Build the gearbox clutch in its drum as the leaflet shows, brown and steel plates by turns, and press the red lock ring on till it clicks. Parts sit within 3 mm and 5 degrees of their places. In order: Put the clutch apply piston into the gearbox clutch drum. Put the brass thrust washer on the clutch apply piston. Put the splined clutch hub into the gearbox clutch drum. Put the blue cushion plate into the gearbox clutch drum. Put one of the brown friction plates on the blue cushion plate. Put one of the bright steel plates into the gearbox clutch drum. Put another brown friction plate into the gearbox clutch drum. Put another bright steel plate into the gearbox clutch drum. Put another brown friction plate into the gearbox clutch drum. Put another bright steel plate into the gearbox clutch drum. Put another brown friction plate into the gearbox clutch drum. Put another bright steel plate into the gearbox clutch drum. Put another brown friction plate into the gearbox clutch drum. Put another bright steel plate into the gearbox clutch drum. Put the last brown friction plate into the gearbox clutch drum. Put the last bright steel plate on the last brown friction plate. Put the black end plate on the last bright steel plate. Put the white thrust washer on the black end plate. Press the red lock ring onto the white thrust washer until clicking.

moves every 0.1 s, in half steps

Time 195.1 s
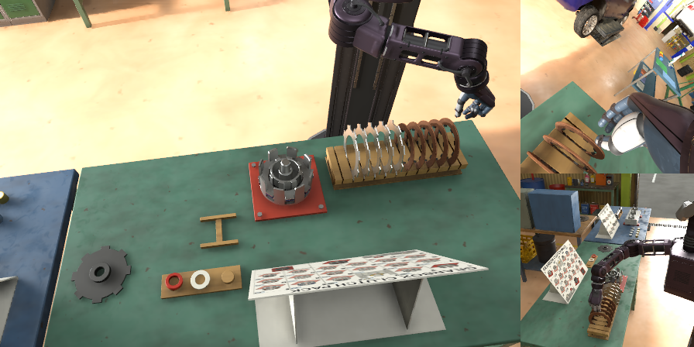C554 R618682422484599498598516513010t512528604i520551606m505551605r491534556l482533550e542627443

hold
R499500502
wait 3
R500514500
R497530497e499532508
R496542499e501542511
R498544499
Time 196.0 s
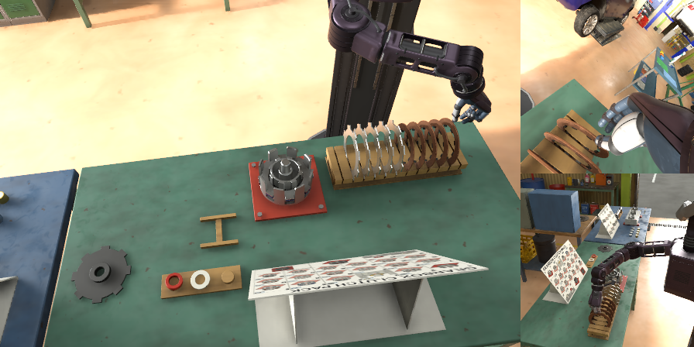C554 R617687421484599498598516513010t512528604i520551606m505551605r491534556l482533550e542632444

R501536503
R501526503t501506500i500494500m500495500
R502514501
Ri499493500
R501502503t500505500i499494499m500495500
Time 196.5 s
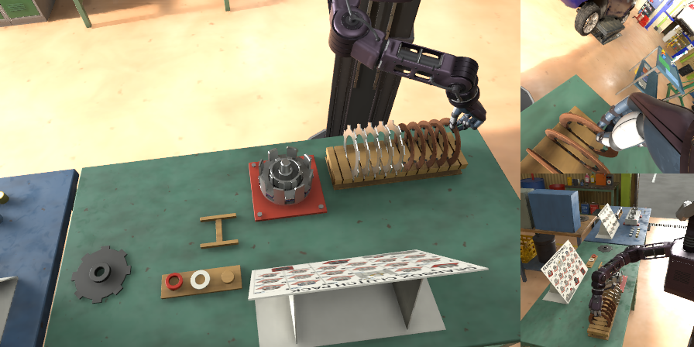C554 R617692421484599498598516513001t513532605i520546606m505546605r491534556l482533550e543636445

Rt500503499i499497499m500499500
Rt501511496i499495498m500496498r500500498l500500499
Rt502519492i498493497m500494496l501500498
Rt502520491i498491496m500492495r500500497
Rt502520491i498490495l501501498
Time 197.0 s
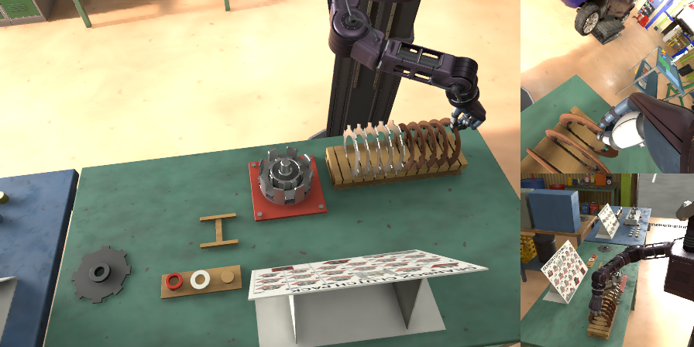C554 R617693421484599498598516513000t513534604i520545606m506545605r492534553l482533548e543636445

Ri498490496m499492496r500500498l501500498
Rr500500498
Rr500500498l500500498
R501486503
R501464503r500500498l500500498
R502430501
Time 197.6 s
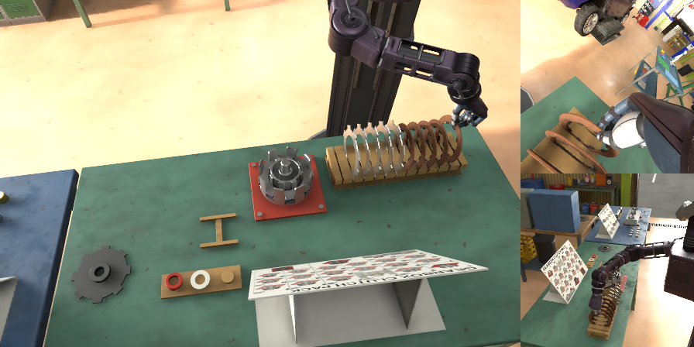C554 R617688421484599498598516513000t513534604i521545606m506545605r492534550l482533545e542634444

R502400501
R501382503r500501498l500501499e490430486
R501374503e492410487
R499376502e492402491
R493386502499498504500
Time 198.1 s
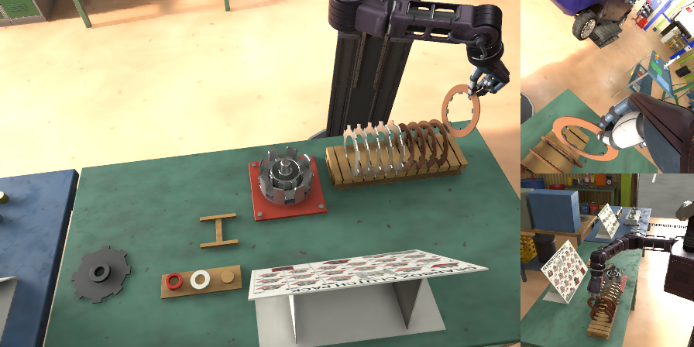C554 R617660421484599497598516513000t513535604i521544606m506545605r492534548l482534544e540616441

R478414501499490510500e497418501
R456454500496480518500e492428504
R437484500494474525500t503519492m498490495r500501499l500501499e485442506
R428498501492470529500e481460506
R426504500490470528500e480456508
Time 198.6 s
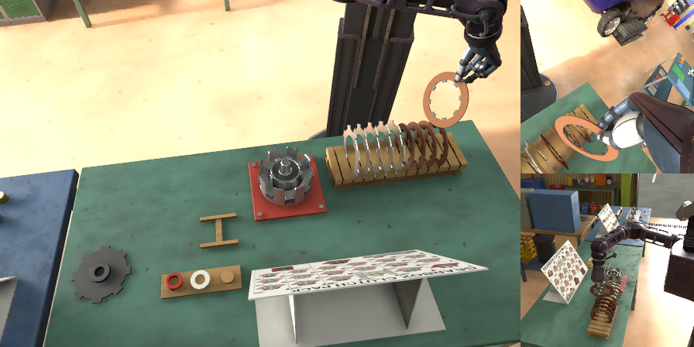C554 R603651420468594488589534530000t513534604i521544606m503545605r492535547l482535543e537601442

R427504498490468528500e484448511
R426506500488470530500m501492496r499501500e487440514
R428508501488470530500e486444516
R427508503486470529500e483448518
R426510500485468526500e483450520
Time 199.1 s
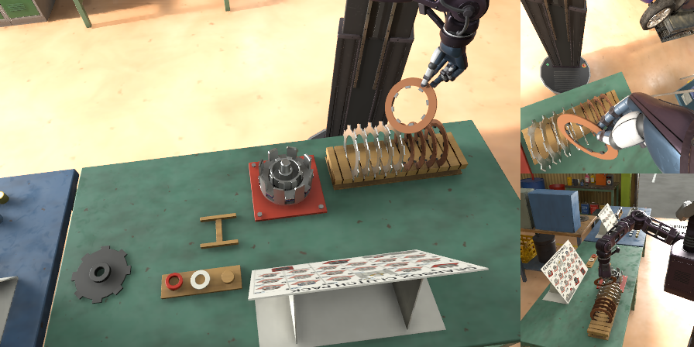C554 R584653419453582468568557546000t513534604i521545606m504545605r491536547l482535543e533588446

R423512502483468526500e477458519
R425512502482470523500e471470518
R423518502482470523500e466480514
R423524502480470523500e458494511
R423532502478470522500
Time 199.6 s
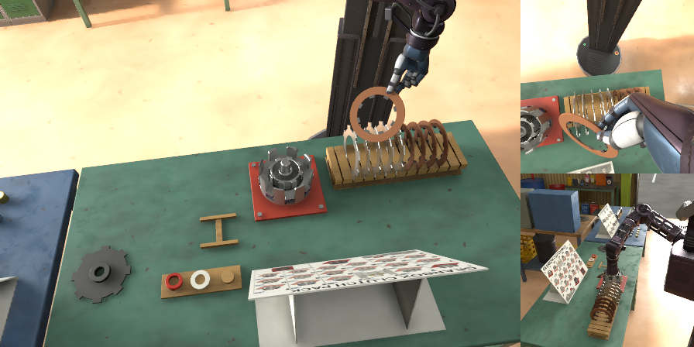C554 R564658418450565443543576549000t513534604i521545606m504545605r491536547l482535543e525581450

R423538502477470519500
R423538502475468519500e448516510
R423538502473468516500e437530510
R422540501473470516500
R422540501472470514500
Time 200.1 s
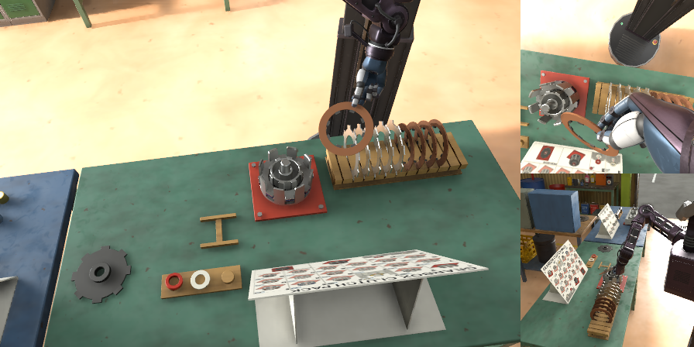C554 R545667417461543419519590539000t513534604i521545606m504545605r491536547l482535543e511586452

R422540501472470514500
R423538502471468511500
R422538499471468509500e407568544
R422540499470470509500e390584562
R420540498470470507500e389594585
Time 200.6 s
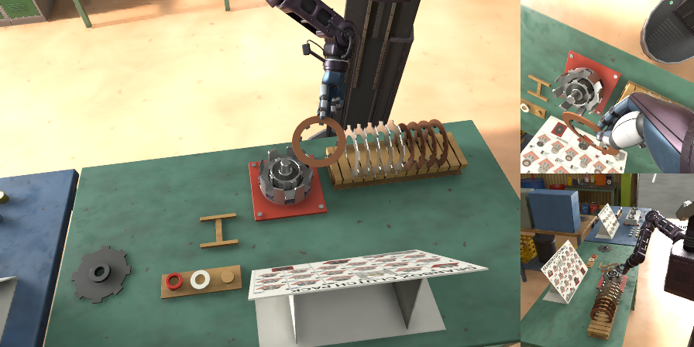C554 R526676416482519404503598519000t513534605i521545606m504545605r491536547l482535543e490599461

R420540498468470506500e395592604
R418538498467468504500
R418538498467468504500
R423544497470470502500t501520491i497489495e445580619
R431554498473474504500e462586605
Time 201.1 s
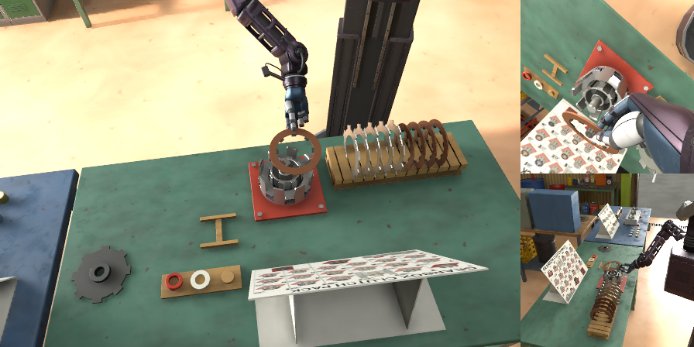C554 R508686415506494400500600494000t513534605i521544605m504544605r491536547l482535543e471618487

R443564500480482504500e485578569
R470568500489488502500
R492556499
R503530499
hold
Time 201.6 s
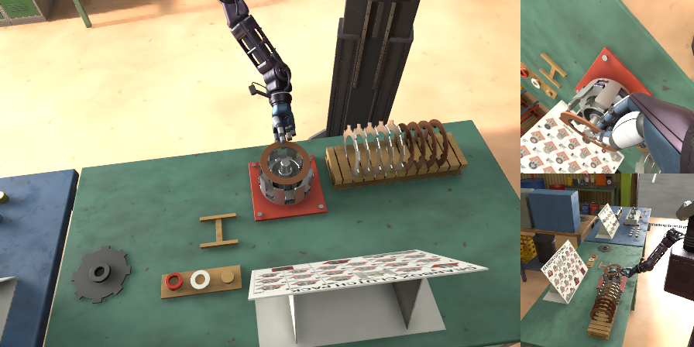C554 R502698415514487402499599487000t512533605i522543605m504545605r491536547l482535543e470631494

hold
hold
R500500500499500497500
R500504500498498493500
R498508499497494490500
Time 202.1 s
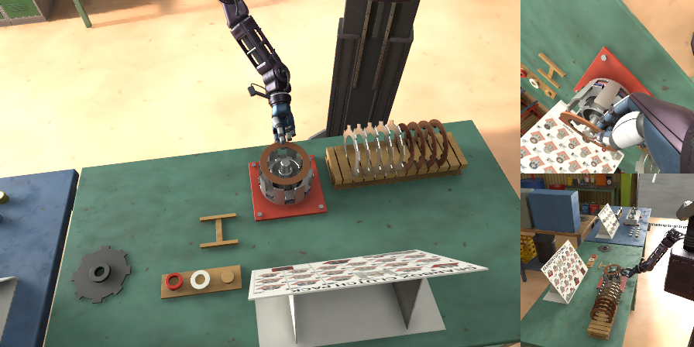C554 R502699415514486402502599486000t512533605i522543605m504545605r491536547l482535543e470632495

R497512501496492488500
R497518501497494490500
R499522502500496494500
R502526501
R502530501504500499500t504521491i497494497
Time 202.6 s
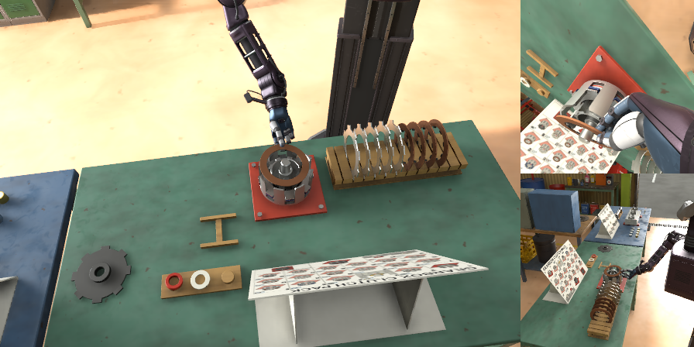C554 R502703416517484403509599485000t511531605i520539604m504544605r491536547l482535543e470635496

R501532498510500501500
R499530497516500503500t505524490i499499499
R500518494522500503500
R499510496530498506500i498495498m501495497
R499504497534498505500
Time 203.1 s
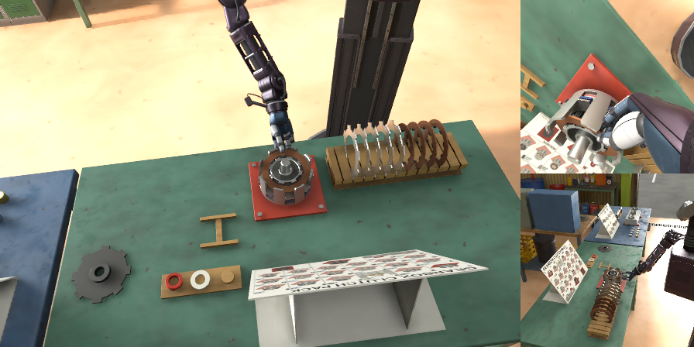C554 R502708415518502402506600503000t512532605i519543605m505543604r491536547l482535543e471633492

R501504498533498507500
R501504498530498506500e505458466
R500504500521498505500
R500502500512500502500
hold
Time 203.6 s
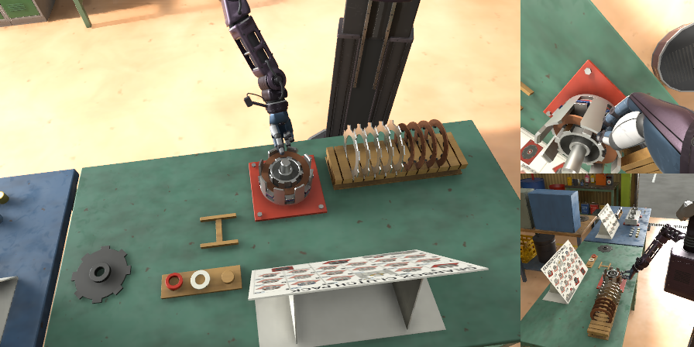C554 R502709415519520404503598521000t513533605i519544605m506543605r491536547l482535543e472625485

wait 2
R499502502t501511496i500496498m499497498
Rt500500501i500499500m500499500
Rt500498500i500502500m500502500
R499502504t500497499i500504500m501504500e497506508
R499500508e496508511
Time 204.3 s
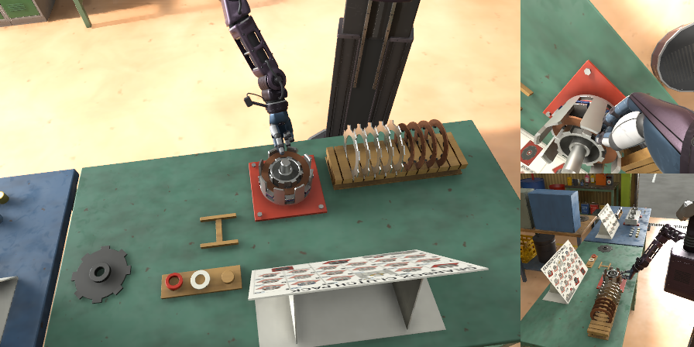C554 R502709415519520404503598521001t512530605i519544605m506543604r491536547l482535543e472624485

R499502516502500501500i500504500e491504520
R497500527m500505501e488508530
R497498533i499502500e485506537
R498482531508500503500m500503500r500500501l500500501e487484525
R499468527516498503500t500501500i501501500m500501500r500498503l500499503e492454504
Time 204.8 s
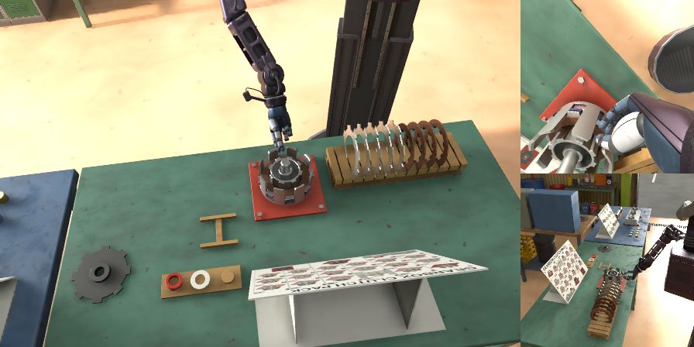C554 R500709421518523404502597523007t513529604i518549605m506549605r491536547l482535543e469624491

R502452520526498505500m499500500r500499503e495424490
R500444513530498506500m499499501r500499505l501498504e497426490
R499448508527498507500l500500503
R502458507521498505500r500499504e497464508
R503476505514498503500l500500501e497482508
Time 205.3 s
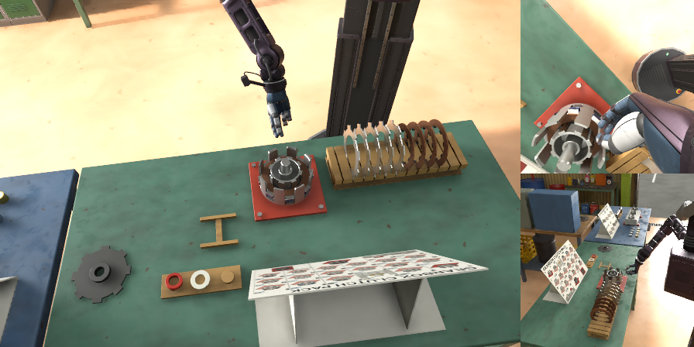C554 R500698425518543411497590543006t513530604i520549605m506549605r491534553l481534548e469610491

R503490503l501500501e498496506
Rr500500501
Rl500500501
hold
hold
R509496499505506497500t500498501i500502501m500503500
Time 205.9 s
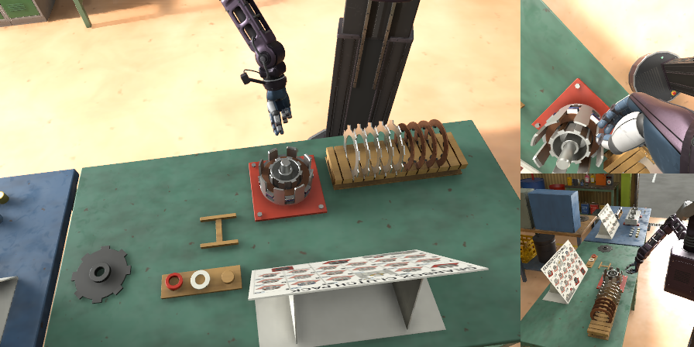C554 R500697425519545413497589545006t513530604i520549605m506548605r491534555l481533549e468609491

R518492498511512493500e507494485
R530486493516520489500t500498500i500502500e508500482
R537484491522524486500e505502485
R539482490524528485500e510510478
R541484491525528483500e510512478
